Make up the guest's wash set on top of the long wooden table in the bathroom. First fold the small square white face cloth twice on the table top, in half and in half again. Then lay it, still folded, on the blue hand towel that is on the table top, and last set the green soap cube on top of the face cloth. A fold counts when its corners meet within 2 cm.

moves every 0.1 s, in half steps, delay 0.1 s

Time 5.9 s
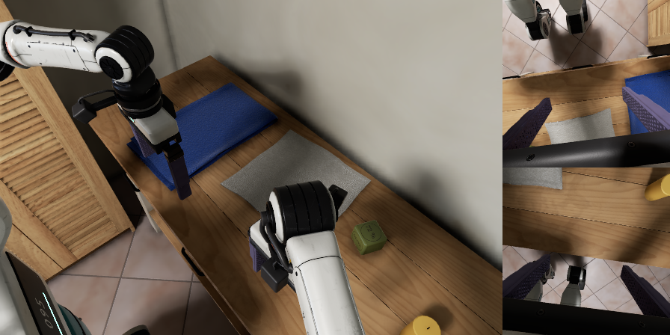C551 R511648298500600500564500423128e520594225 L454637356500600500436500577128e384582379

hold
L503500500
L514498506501500499500
L531494514504502496500e521506499
L551492520504502493500e535512499
L568492526506500492500e548518497
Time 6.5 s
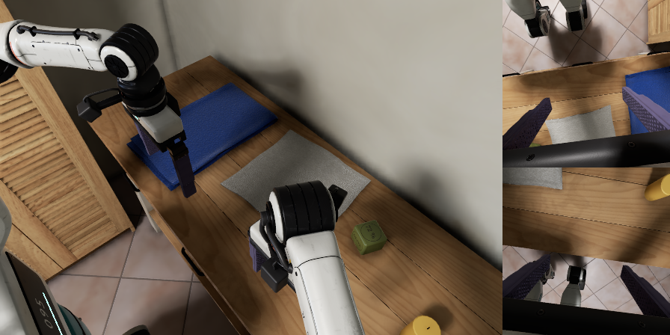C551 R511648298500600500564500423128e520594225 L459636358502600502437500578128e388583379

L579494531507500490500e559524494
L588498534507500490500e566532493
L592504535506498492500e571538489
L590514534504496493500e575546485
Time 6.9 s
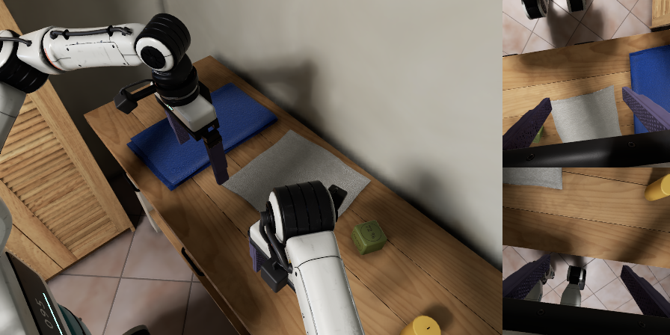C551 R511648298500600500564500423128e520594225 L477635365508600506437501577128e403589377

L585528531501496496500e571552480
L572540530499494499500e567556479
L559552526499492501500e559558477
L545560520496492504500e552556476
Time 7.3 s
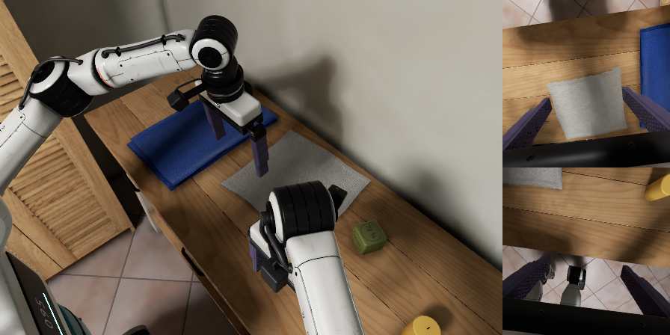C551 R511648298500600500564500423128e520594225 L492640371509599506434502575128e415598373

L531564514496492507500e544552476
L517562509494492508500e535546479
L510552504496494507500e525538483
L506538503497496506500e520526486
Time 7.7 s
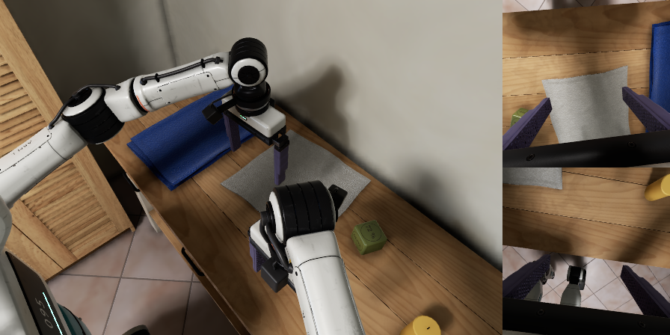C551 R511648298500600500564500423128e520594225 L500655374502600501429501571128e427611366

L503522500499498504500
L500508500
hold
hold
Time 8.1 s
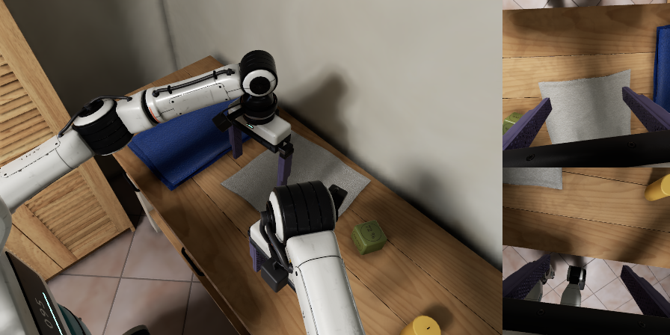C551 R511648298500600500564500423128e520594225 L500659374500600500428500570128e429613365

R503500494 L501506501501500499500
R516500470 L510542504504500496500
R530500445 L517582509506500494500
R535500434 L520600511507500493500
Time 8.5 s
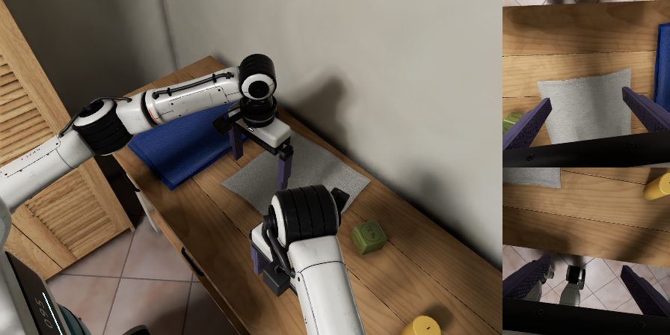C551 R513648294500600500564500423128e520595218 L502666375502600502428500570128e428619367

R535500434 L518600510508498492500
R534500432 L516592507507500493500
R535500431 L513582507504500496500
R537500432e489512441 L508572506503500497500e496530501
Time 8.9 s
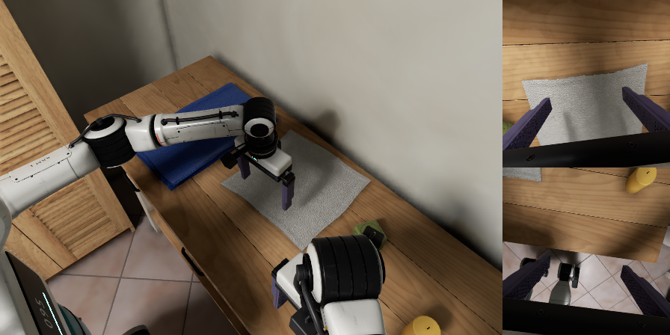C551 R521648279500600501564501423128e520600204 L505687377506600507428500569128e427630368

R535500434 L503562503
R535498434 L500546500
R533500436 L500532500
R520500460 L500518500
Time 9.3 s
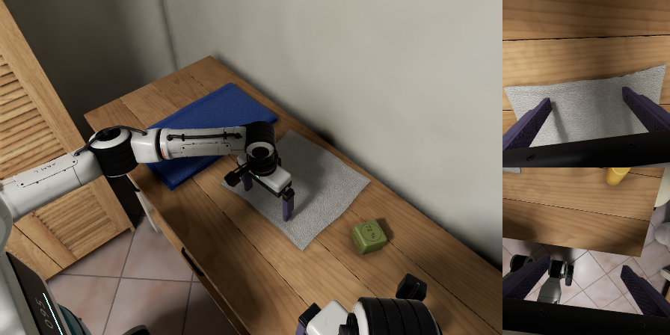C551 R529648264499600501564501423128e517604192 L506700377507599508428500569128e426635368

hold
hold
hold
hold
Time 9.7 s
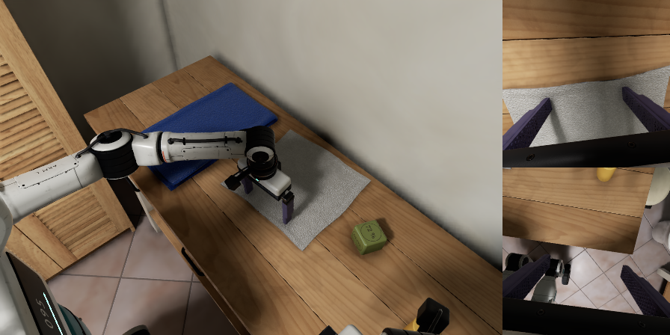C551 R531648261500600500564500423128e516604191 L506701377507599508428500569128e426635368

L500502500
hold
L500504500
hold
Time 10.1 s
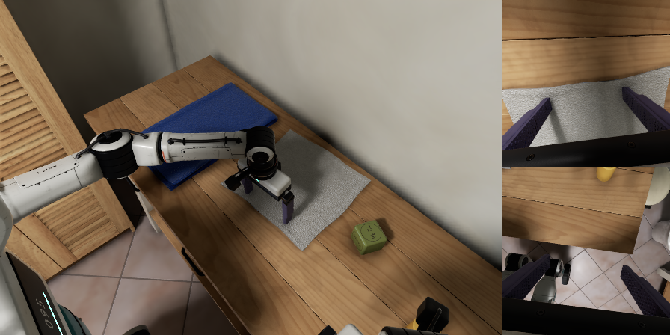C551 R531648261500600500564500423128e516604191 L506701377507599508428500569128e426635368

L500502500
L500502500
L500504500
hold
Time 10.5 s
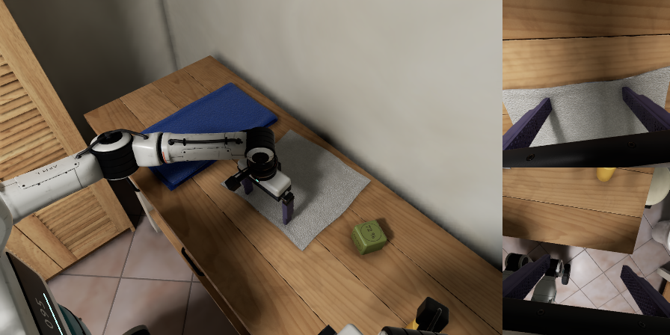C551 R531648261500600500564500423128e517604191 L506702377507599508428500569128e426636368

L494502494
L489502489
L480504480
L473504473
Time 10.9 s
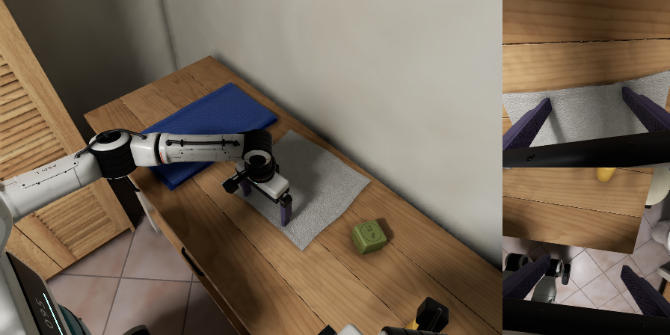C551 R531648261500600500564500423128e517604191 L504702375507599508428500569128e423637370

L463506466
L458508460
L453508453499500501500
L451510450
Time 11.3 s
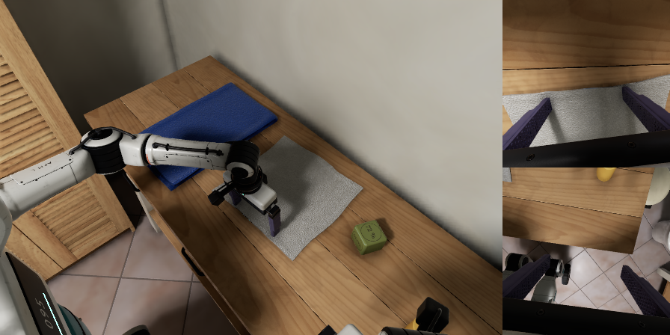C551 R531648261500600500564500423128e517604191 L495703367509599509428500569128e416640375

L451512453
L452512455
L459512459
L468512467
